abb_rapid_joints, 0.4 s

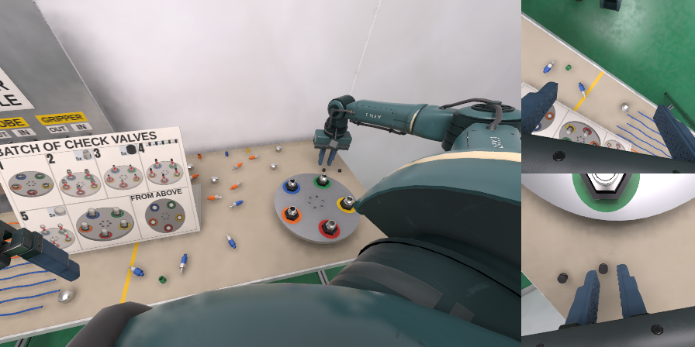R joints 61 78 -75 78 -92 75 -141, 414 -547 55, 0 1 -100, 63 78 1, 22. L joints 104 51 -83 132 -72 97 -97, 312 164 266, 0 0 -100, 0 100 0, 110. Torso joints 452. Base. Head -34 45. Camera 97 -46 533, 59 -40 -70, -56 -83 0
T_ROB_R: MoveAbsJ [60.6,78.0,-75.0,78.1,-92.3,75.4,-141.5], vmax, fine, tool0;
T_ROB_R: g_MoveTo 21.6;
T_ROB_L: MoveAbsJ [103.7,50.7,-82.8,131.6,-71.6,97.2,-97.3], vmax, fine, tool0;
T_ROB_L: g_MoveTo 110.0;
Set_torso [452.0];
Set_base [0.0,0.0,0.0];
Set_head [-34.3,44.7];

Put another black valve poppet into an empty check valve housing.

T_ROB_R: MoveAbsJ [58.4,76.5,-75.6,74.4,-92.5,72.2,-142.9], vmax, fine, tool0;
